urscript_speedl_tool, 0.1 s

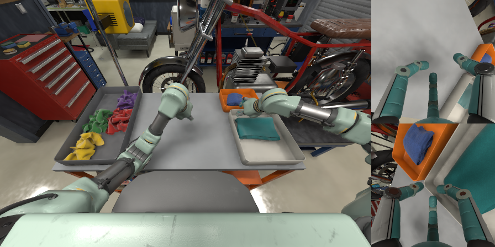R 308 498 473, -6 81 58, 5 58 -81, 27, tips 0 -31 147, 15 9 147, -15 8 146. L -2 476 430, 14 87 47, 24 -49 84, 45, tips 0 54 147, 16 -9 147, -16 -9 147. Base. Head 0 52. Camera 1489, 0 79 61, 100 0 0

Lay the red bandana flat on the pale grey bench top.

speedl(in_tool([-0.081, 0.043, -0.057, -0.20, 0.05, 0.65]), a=5) # right
rq_move(137) # right
set_thumb([0.000, 0.000, 0.000]) # right
set_index([0.000, 0.000, 0.000]) # right
set_middle([0.000, 0.000, 0.000]) # right
speedl(in_tool([0.178, -0.019, -0.057, 0.13, 0.21, -0.53]), a=5) # left
rq_move(137) # left
set_thumb([0.000, 0.000, 0.000]) # left
set_index([0.000, 0.000, 0.000]) # left
set_middle([0.000, 0.000, 0.000]) # left
set_base([0.000, 0.000, 0.00])
set_head([0.00, 0.00])
